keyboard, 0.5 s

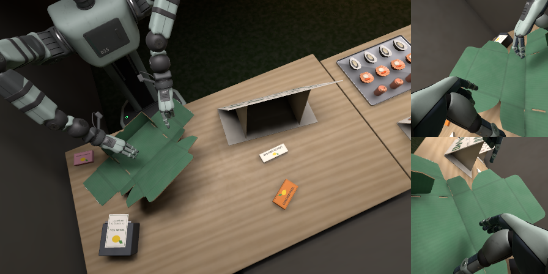R -385 857 285, 5 100 -1, 94 -5 -33, 81, tips 13 -10 104, 18 89 104, 3 89 105, -10 91 102. L -197 774 391, 0 99 -16, -13 16 98, 61, tips 13 10 103, 13 -89 104, 5 -36 62, -9 -34 56. Base. Camera 1732, -6 93 36, 100 6 0

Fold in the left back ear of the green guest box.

R> a62 r5 s64 thumb 0 -1 0 L> d34 r27 s31 i9 q9 j1
